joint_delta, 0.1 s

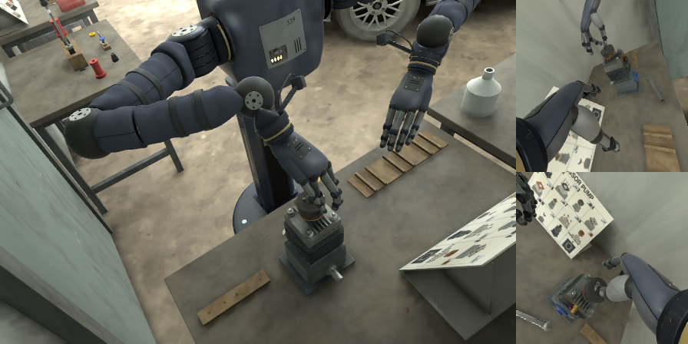R joints 100 62 -92 127 70 -69 54, 483 -187 284, 0 0 -100, 96 29 0, 51, tips 16 40 124, 21 105 124, 4 107 126, -13 56 122, -28 104 102. L joints 86 57 -87 126 84 -43 9, 440 75 248, 3 -19 -98, -47 87 -18, 96, tips 15 14 122, 21 -109 123, 4 -109 124, -13 -109 121, -28 -107 100. Torso joints 689. Base. Camera 896 -456 894, -63 25 -74, 52 84 -16

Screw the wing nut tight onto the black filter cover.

R494501497501491504503501t500500500i500500500m500500500r500500500l500500500 Lt500500500i500500500r500500500l500500499 B500500500
